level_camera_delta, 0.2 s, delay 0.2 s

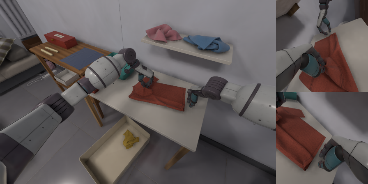R 344 605 450, -2 99 -11, 21 11 97, 14, tips 21 41 153, 30 75 155, 6 75 155. L 53 575 583, 0 100 0, -100 0 -2, 0, tips 22 -51 151, 30 -70 154, 7 -64 152. Base. Head 12 48. Camera 1381, 0 74 67, 100 0 0

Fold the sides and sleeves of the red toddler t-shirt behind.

R500500500500500500501t500500500i500500500m499500499 L494480477500500500500t504472487i499523490m500506497 B500500500 E500500
